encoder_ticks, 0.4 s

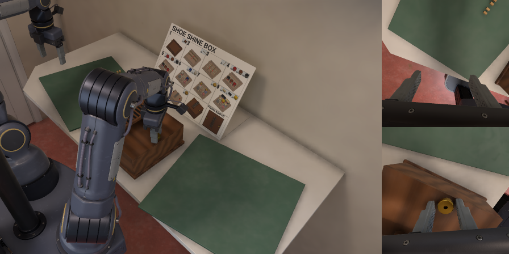R joints -46 28 -25 102 -8 60 88, 412 -70 1018, 0 0 -100, -87 -49 0, 35. L joints -2 0 -22 94 -19 80 -2, 356 407 1119, 0 0 -100, 26 -96 0, 80. Torso joints 530. Base. Camera -108 -627 1825, 55 44 -71, 66 -75 5
1527,2371,1765,3212,1958,2729,3052,35,2021,2048,1803,3116,1829,2957,2030,80,530,0,0,2048

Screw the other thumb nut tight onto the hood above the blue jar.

1632,2353,1903,3215,1888,2737,2518,35,2021,2048,1803,3116,1829,2957,2030,80,530,0,0,2048
